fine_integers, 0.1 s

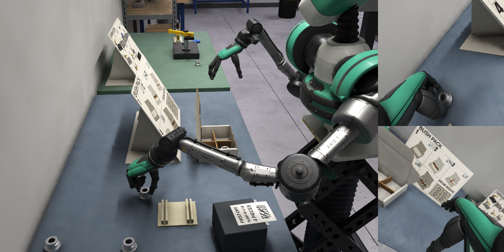R 306 -394 188, 0 0 -100, 100 0 0, 96, tips 15 -12 123, 21 106 124, 4 106 125, -13 107 122, -28 104 102. L 627 127 30, 0 0 -100, -91 42 0, 13, tips 15 -26 124, 15 -65 125, 6 -44 70, -10 -40 61, -21 -40 56. Base. Camera 548 1037 717, -5 -88 -47, -100 6 -1
30630,-39355,18770,-22213,-22211,4,9600,1495,-1194,12310,2112,10563,12425,395,10617,12531,-1255,10666,12163,-2815,10434,10224,62664,12702,2984,-16924,26458,30,1319,1536,-2618,12410,1516,-6473,12531,649,-4402,6966,-984,-4004,6136,-2069,-3969,5559,0,0,0

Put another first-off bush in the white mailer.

30627,-39365,18765,-22214,-22212,3,9600,1493,-1193,12310,2112,10562,12425,394,10616,12531,-1256,10666,12164,-2816,10434,10224,62665,12696,3016,-16923,26457,28,0,1638,-4308,11924,1735,-4802,11957,648,-4402,6668,-987,-3999,5961,-2072,-3956,5365,-4,-19,-2
